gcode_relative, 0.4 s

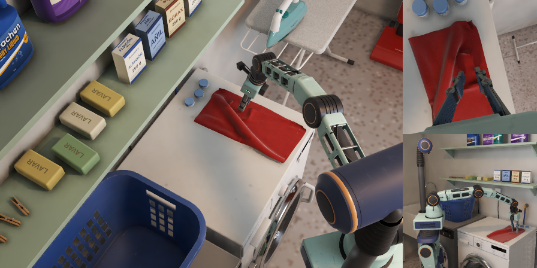R 755 142 889, 16 18 -97, 71 -71 -2, 29. Camera -382 515 2478, 55 -9 -83, -23 -97 -4

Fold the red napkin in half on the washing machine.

G91 G1 X2.5 Y1.4 Z-7.7 A0.7 B-0.9 C-0.1 S28.8
